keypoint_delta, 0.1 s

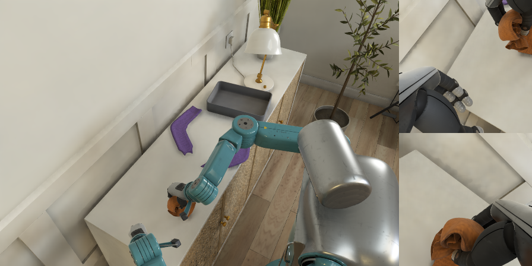R -79 981 594, -3 100 3, -71 -4 71, 7, tips 15 37 123, 21 57 124, 4 60 125. L -179 959 428, 0 100 0, 51 0 -86, 34, tips 15 -22 124, 21 -71 125, 4 -71 125. Base. Camera 1063, 0 72 70, 100 0 0

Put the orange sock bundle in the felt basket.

R500495541498501501493499509t500500500i500500501m500500500 L500503520510500501490500498t500502500i500498500m500498500 B500500500
